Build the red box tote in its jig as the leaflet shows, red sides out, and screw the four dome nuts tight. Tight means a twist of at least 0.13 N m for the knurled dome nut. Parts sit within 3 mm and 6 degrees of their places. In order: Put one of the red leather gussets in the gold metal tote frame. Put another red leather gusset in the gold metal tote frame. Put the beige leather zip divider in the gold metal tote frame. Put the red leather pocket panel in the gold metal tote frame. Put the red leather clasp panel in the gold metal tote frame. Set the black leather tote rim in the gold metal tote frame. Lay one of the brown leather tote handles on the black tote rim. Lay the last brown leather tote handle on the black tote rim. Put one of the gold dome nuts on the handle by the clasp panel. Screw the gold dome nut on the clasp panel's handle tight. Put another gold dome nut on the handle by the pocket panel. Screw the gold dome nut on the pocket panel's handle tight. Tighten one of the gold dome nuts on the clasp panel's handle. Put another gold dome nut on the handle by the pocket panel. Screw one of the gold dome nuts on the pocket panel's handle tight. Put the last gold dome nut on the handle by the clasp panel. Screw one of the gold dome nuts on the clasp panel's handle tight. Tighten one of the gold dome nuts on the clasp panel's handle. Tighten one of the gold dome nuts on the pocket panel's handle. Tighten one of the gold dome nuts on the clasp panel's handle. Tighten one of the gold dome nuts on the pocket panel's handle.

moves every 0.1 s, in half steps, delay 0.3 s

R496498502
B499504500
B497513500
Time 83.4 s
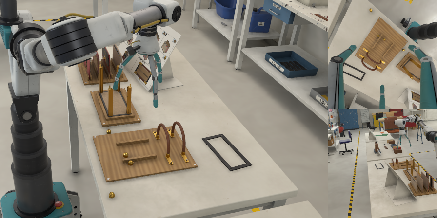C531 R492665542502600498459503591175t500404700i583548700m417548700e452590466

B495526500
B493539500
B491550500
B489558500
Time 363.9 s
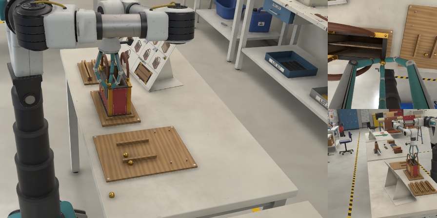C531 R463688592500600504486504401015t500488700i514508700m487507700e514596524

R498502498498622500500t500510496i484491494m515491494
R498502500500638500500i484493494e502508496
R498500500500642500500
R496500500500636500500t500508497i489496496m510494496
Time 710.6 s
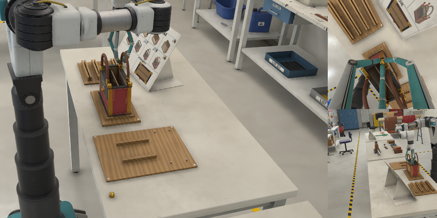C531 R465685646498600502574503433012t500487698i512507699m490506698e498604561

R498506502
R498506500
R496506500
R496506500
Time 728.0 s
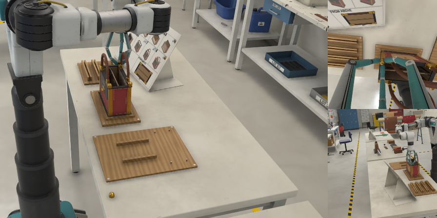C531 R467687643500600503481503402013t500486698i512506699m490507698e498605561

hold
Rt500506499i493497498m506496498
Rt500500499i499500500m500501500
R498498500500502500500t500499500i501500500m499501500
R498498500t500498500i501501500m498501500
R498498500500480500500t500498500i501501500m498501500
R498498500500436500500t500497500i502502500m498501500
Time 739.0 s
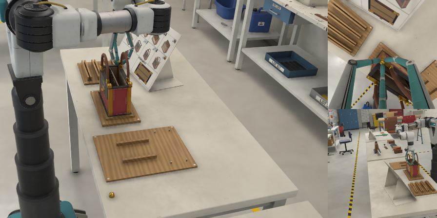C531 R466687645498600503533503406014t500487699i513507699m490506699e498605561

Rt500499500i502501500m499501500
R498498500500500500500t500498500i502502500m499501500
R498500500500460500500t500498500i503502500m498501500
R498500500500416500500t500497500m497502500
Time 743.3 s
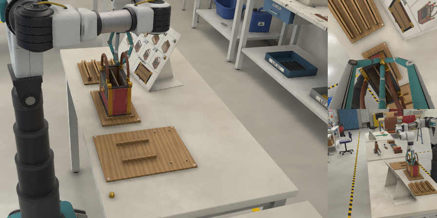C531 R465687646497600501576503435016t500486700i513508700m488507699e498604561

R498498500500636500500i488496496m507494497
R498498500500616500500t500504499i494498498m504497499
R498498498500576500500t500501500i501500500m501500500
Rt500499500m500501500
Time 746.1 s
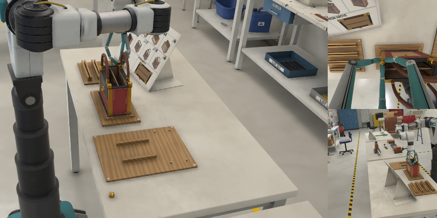C531 R467687643500600503473503404016t500485700i513507699m489506699e498605561

R496498500500372498500t500497500i502502500m497502500
R496498500500364500500m497502501
R498500500500360500500t500499500i501501501m497501501
R498500500500384500500t500504500i497499501m502499501
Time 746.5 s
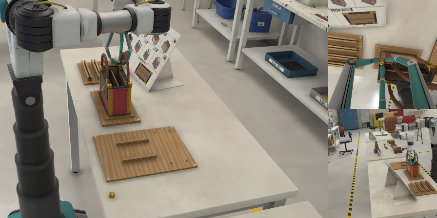C531 R467687644500600503498503400021t500482699i516508699m487508698e498605561

R498498500500426500500m503498500
Rt500504500i496498500m504498500
Rt500504500i496497500m504498500
R498498500500522500500t500503499i495497498m504498498
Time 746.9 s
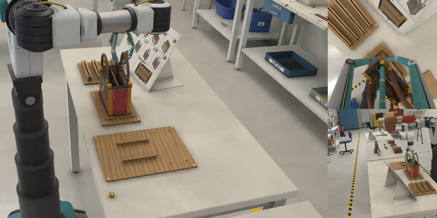C531 R465688645498600502567503426026t500481699i517510700m484509699e498604561

R498498500500564500500t500507498i490494496m509495497
R498498500500604500500t500506498i491495496m507496497
R496498500500626500500t500507498i490495497m507495498
R498498500500634500500i489496496m507494497
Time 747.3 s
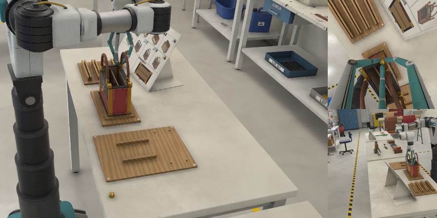C531 R465687646497600502576503435016t500486699i513508700m488507699e498604561

R498498500500636500500t500508497m508494497
R498498500500614500500t500509497i488495496m510493496
R498498500498574500500t500510496i487494495m512492495
Rt500509497i489495496m510493496
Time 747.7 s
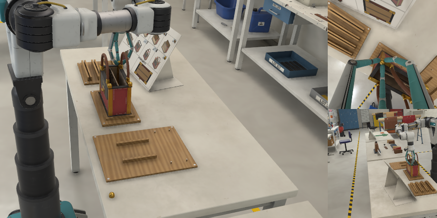C531 R466687645499600503524503403013t500486699i512506699m490506699e498605561

Rt500507498i492496497m508494497
hold
hold
Rt500506499i494497498m506496498
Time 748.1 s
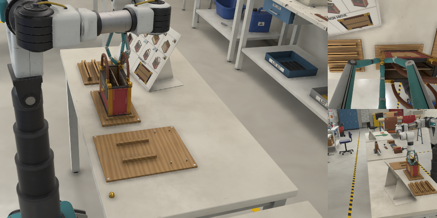C531 R467688643500600503474503403013t500486698i511506699m489506699e498605561

R496498500500502500500t500502499i498499499m502499499
Rt500499500i501500500m500501500
R496498498500496500500i501501500m499501500
R496498498500458498500t500498500i501501500m498501500
R498498500500416498500t500498500i502501500m498501500
R498498500500382500500t500497500i503502500m497502500
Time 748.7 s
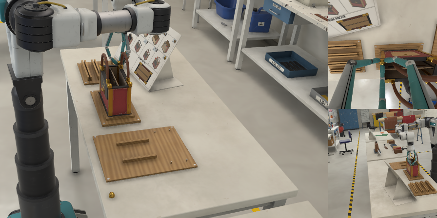C531 R467688643500600503472502404015t500485699i512506699m489507699e498605561

R498498500500366500500m498501500
R498498500500362500500i503502500m497502500
R498498500500368500500t500502500i498499500m501499500
R496498500500404500500t500504500i496498500m503498500
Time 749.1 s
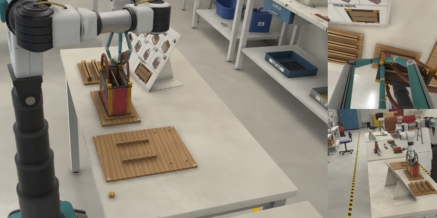C531 R466687644499600502507502400020t500482699i514508699m486508699e498604561

Ri496498500
Rt500504500i496498500m503498500
R498500500500502500500t500501500i497498499
R496500500500542500500t500504498i492495497m506497498
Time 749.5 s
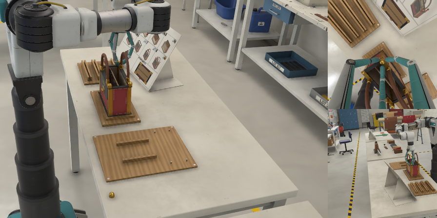C531 R465687646498600501571502430020t500483699i514508699m486508699e498604561

R496500500500584500500t500504498m506497498
R496500500500618500500t500503499i494497498m504498498
R496498500500632500500t500504499i492496497m504497498
R498498500500636500500t500505499i490496497m505495498
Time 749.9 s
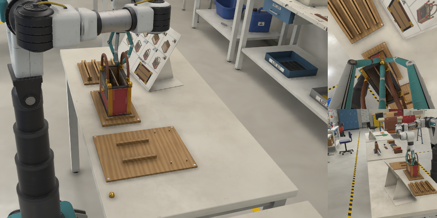C531 R465687646498600501573503432015t500486699i513508699m489506699e498604561

R498498500500630500500i492497497m504496498
R498498500500596500500t500502499i498499499m501499499
R498498500500556500500t500499500i501500500m500501500
Rt500499500i502501500m499502500
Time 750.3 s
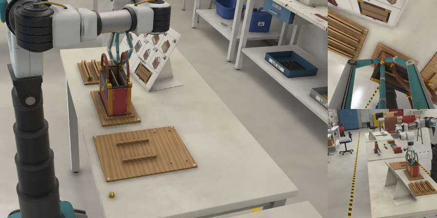C531 R466688644499600503514503401014t500486698i513507699m490506698e498605561

R498498500500500498500t500498500i502502500m498502500
R498498500500458498500t500498500i503502500
R498498500500414498500t500497500m498501500
R496498500500382500500t500498500i502501500m497502500
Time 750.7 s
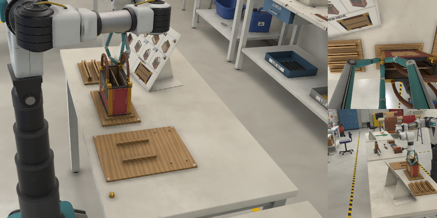C531 R467688643500600503472503404016t500484699i513507699m489507698e498605561

R496498500500366500500t500498500i502501500m496502501
R498498500500362500500
R498498500500368500500t500501501i498500501m500499502
R498500500500404500500t500503501i497499501m503498501
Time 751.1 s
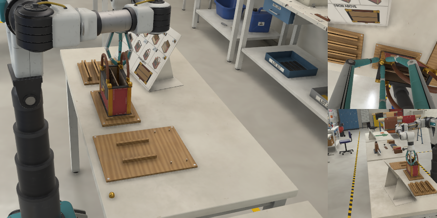C531 R466687644499600503507503400023t500481699i516509699m487509698e498604561

Rt500504500i496498500m504497500
Rt500505500i495497500m504497500
R498498500500502500500t500503499i496497498m504497498
R498498502500542500500t500506498i491495497m509495497
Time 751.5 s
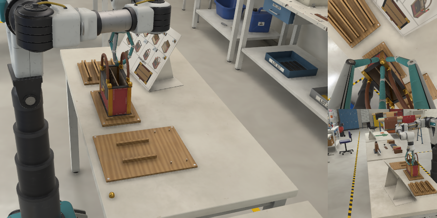C531 R465687646498600502571503430023t500482700i516509700m485509700e498604561

R498498502500584500500t500510496i487492494m513493494
R496498500500618500500t500508498i490495497m509495497
R498498500500632500500t500507498
R498498500500636500500i491495497
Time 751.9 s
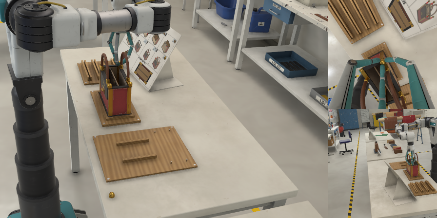C531 R465688646497600502573503432014t500486699i513507699m489506699e498604561

R498498500500630500500t500506498i492496497m506496497
R498498500500596500500t500502499i498499499m502499499
R498498500500556500500t500499500i501500500m500501500
Rt500499500i502501500m499501500
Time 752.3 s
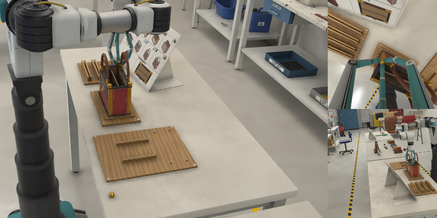C531 R466688644499600503515503401013t500486699i512507699m490506699e498605561

R498498500500500500500t500499500i502501500m499501500
R498498500500460500500t500498500i502502500m498501500
R498498500500416498500t500496500i503502500m497502500
R498498500500382498500t500497500
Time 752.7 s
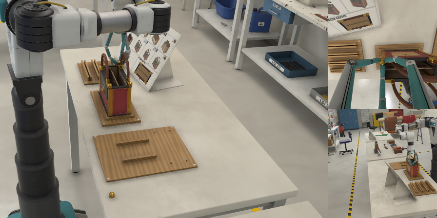C531 R467688643500600503473503404016t500485699i513507699m489507699e498605561

R496498500500366498500t500498500i502501500m496502500
R496498500498360500500t500499500
R496498500498366500500t500502500i498499500m501499500
R498498500500404500500t500504500i496498500
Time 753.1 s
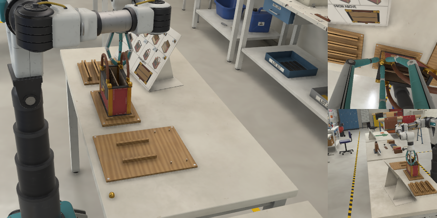C531 R467688644499600503507503400023t500481699i516509699m486509699e498604561

hold
Rt500504500i496498500m503498500
R498498500500502500500t500504500i497498500
R496500500500542500500t500499500i499500500m499500500
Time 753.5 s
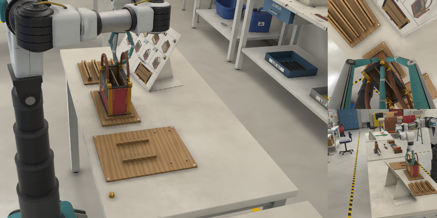C531 R465687646498600501571503430022t500483699i515509699m485509699e498604561

R496500500500584500500t500503499i494497498m504498499
R496500500500618500500t500504498i493496497m505497498
R496498500500632500500
R496498500500636500500t500505498i491496497m505496498
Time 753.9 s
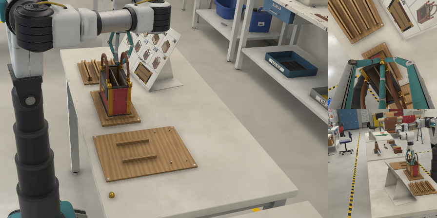C531 R465687646497600502573503432016t500486699i513507700m488507699e498604561

R498498500500630500500t500507498i490496497m506496498
R498498500500596500500t500508498i488495496m508495497
Rt500509497i487494495m509494496
Rt500507498i490495496m507496497
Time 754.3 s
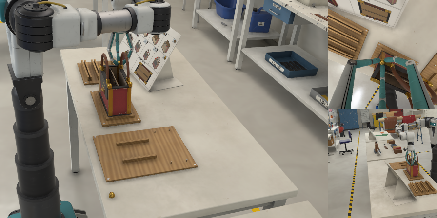C531 R466688644499600503514503401014t500486698i513506699m489506698e498604561

hold
Ri490495497
hold
Rt500504499i495498499m504498499
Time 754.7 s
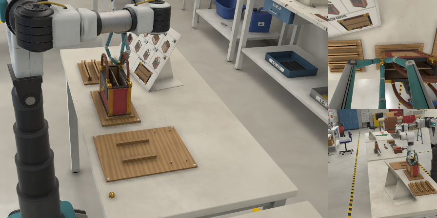C531 R467688643500600503473503404013t500487698i512506699m490506698e498605561

Rt500500499i500500499m500499500
R498498498500502500500t500499500i501500500m499500500
Rt500498500i501501500m499501500
R498498500500480500500t500498500i502501500m498501500
R498498500500436500500t500498500i502502500m498502500
R498498500500396500500t500498500i502501500m498502500
R496498500500372498500t500498500i503502500m497502500
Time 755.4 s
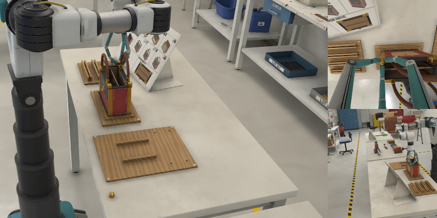C531 R467688643500600503472503404017t500484699i513507699m488507698e498605561

R498498500500364498500t500498500
R496498500500360498500t500498501m497501501
R498498500500384500500t500503501i496498500m502498501
R496498500500426500500t500503501i496498501m503498501
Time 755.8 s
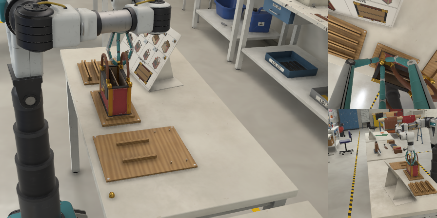C531 R466688645499600503526503403023t500482699i516509699m485509699e498604561

Rt500505500i496498500m504498500
Rt500501500i499500500m501500500
R498498500500522500500t500505499i494497498m506497498
R498498500500564500500t500509497i489494496m511494496
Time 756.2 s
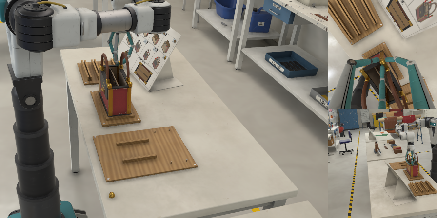C531 R465687646498600502575503434019t500484700i514508700m486508700e498604561

R498498500500604500500t500507498i491495497m508495497
R498498500500626500500t500505498i493496497m505496498
R498498500500634500500t500506498i491496497m506495498
R498498500500636500500t500508497i490495496m508495497
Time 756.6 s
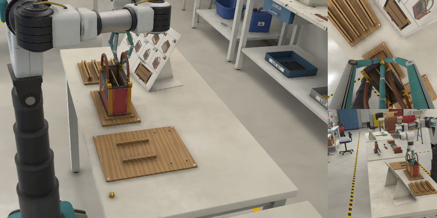C531 R465687645498600502564503423014t500486699i512507699m490506699e498604561

R498498500500616500500t500504499i495498499m504497499
R498498500500576500500t500501500i501500500m500501500
Rt500499500i502501500m499501500
Rt500498500i502501500m499501500
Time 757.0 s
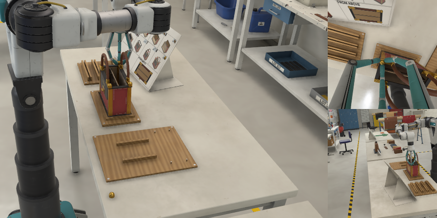C531 R467688644500600503496503400013t500486699i512506699m490506699e498604561

R498498500500480500500t500498500i502502500m498501500
R496498500500436500500t500497500i503502500m498501500
R496498500500396500500t500497500i503502500m496502500
R496498500500372500500t500497500
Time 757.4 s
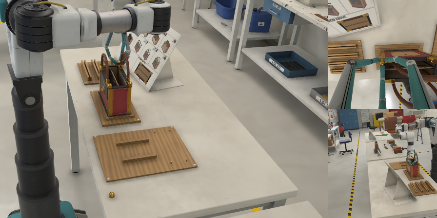C531 R467687643500600503472503404018t500484699i514507699m488508699e498604561

R498498500500364498500m497501500
R498500500500362498500i501501500m498501500
R498500500500384498500t500505500i496498500m503498500
R498500500500426500500t500505500
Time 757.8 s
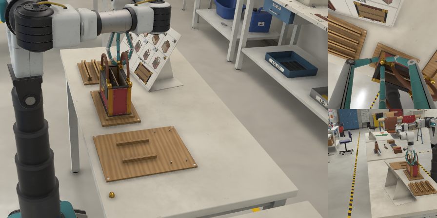C531 R466687645498600503526503404025t500480699i517509699m484509699e498604561

R498498500t500505500
Rt500504500i496498500m504498500
R496498500500522500500t500504499i495497499m504497499
R496498500500564500500t500507497i492495497m508495497
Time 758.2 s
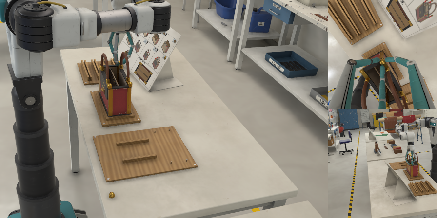C531 R465688646498600502575503434019t500485699i514508699m486508699e498604561

R496498500500604500500t500505498i494497497m505497498
R496498500500626500500t500505498i492496497m505497498
R498498500500634500500t500506498i490496496m506496497
R498498500500636500500t500508498i488495496m508495497
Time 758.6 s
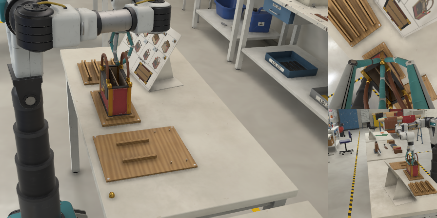C531 R465688646498600502564503423014t500487699i513507699m490506699e498604561

R498498500500614500500t500504499i494497498m504497499
R498498500500576500500t500499500i501500500m500500501
Ri502500500m499501500
Rt500498500i502501500m498501500
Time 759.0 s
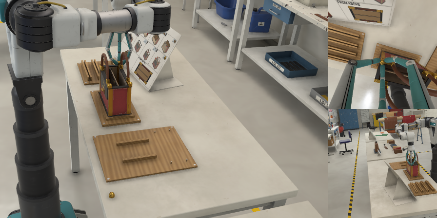C531 R466688644500600503496503400013t500487699i512507699m490506698e498604561

R498498500500480500500t500498500i502502500
R498498500498436500500t500497500i503502500m497501500
R498498500500396500500t500497500m496502500
R498498500500372500500t500497500i502501500m496502500
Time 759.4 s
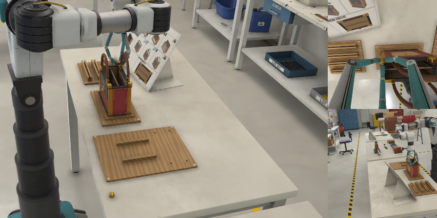C531 R467688643500600503472503404018t500484699i514507699m488508699e498604561

R498498500500364500500
R498498500500362498500i501501500
R496498500500384498500t500504501i497499501m503498501
R496498500500426500500
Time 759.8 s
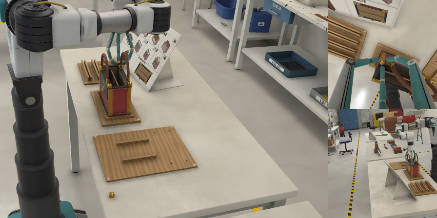C531 R466688645498600503526503404025t500481699i517509699m484510699e498604561

Rt500505500i496498500
R498500500500490500500t500504500i495498500m504498500
R498500500500522500500t500506498i494497498m506496498
R498500500500564500500t500509497i489494496m511494496
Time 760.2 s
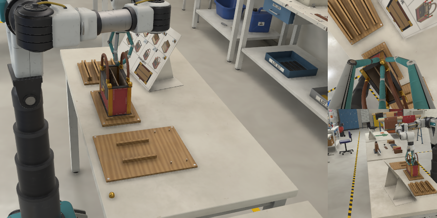C531 R465687646498600501575503434020t500484700i515508700m486508700e498604561

R498498500500604500500t500513495i486491494m514492494
R498498500500626500500t500511496i486492494m512492495
R498498500500634500500t500508497i490494496m507495497
R498498500500636500500m508495497
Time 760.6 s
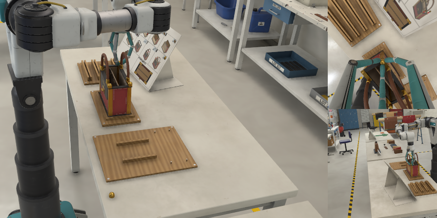C531 R465688645498600502564503423013t500487699i512507699m490506699e498604561

R498498500500614500500
R498496500500574500500t500510497i489493496m509495496
Rt500511496i488492495m511494495
Rt500512496i486491495m513493495
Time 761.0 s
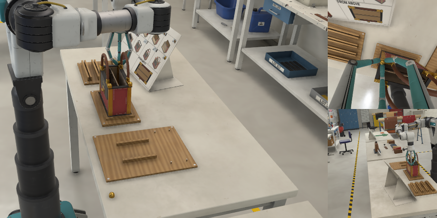C531 R466688644499600503496503400013t500487699i512507699m490506699e498604561

R498498498i487491494
hold
Rt500509497i490493496m509494496
R498496498500502498500t500503499i497498499m503498499
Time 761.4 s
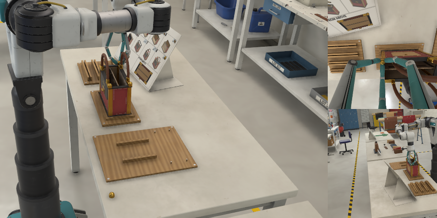C531 R467688643500600503473503404012t500487699i511507699m490506699e498605561

Rt500499500i501500500m499500500
Rt500499500i501501500m499501500
R498498500500494500500t500499500i502501500m499501500
R498498500500458500500t500498500i502502500m498502500
R498498500500416500500t500496500i504502500m496503500
R498498500500382500500t500496500m495503500
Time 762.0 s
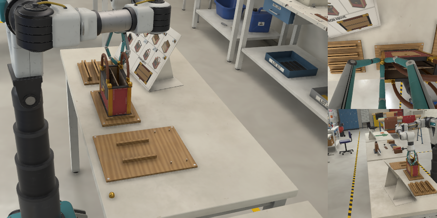C531 R467687643501600503472503404016t500485699i513507699m488506699e498604561

R498498500500366500500i503501500
R498500500500362500500
R498500500500368500500t500502500i498499500m502499500
R496500500500404498500t500504500i496498500m504498500
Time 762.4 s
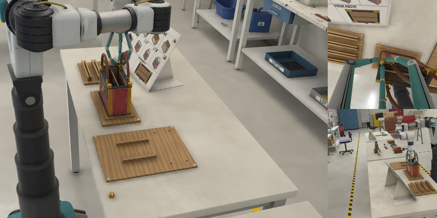C531 R466687644499600503507503400024t500481699i516509699m485509699e498604561

Rt500504500
Rt500504500i496498500m504498500
R498498500500502500500t500501500i499500500m500499500
R498498500500542500500t500504498i494497498m505497498
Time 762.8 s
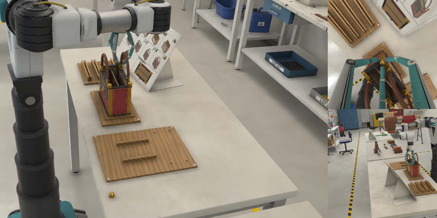C531 R465688646497600502571503430023t500482699i515509699m485509699e498604561

R498498500500584500500t500508497i489494496m510494496
R496498500500618500500t500506498i492495497m507496497
R496498500500632500500t500504499i493497498m505497498
R496498500500636500500t500505499i491497497m506496498
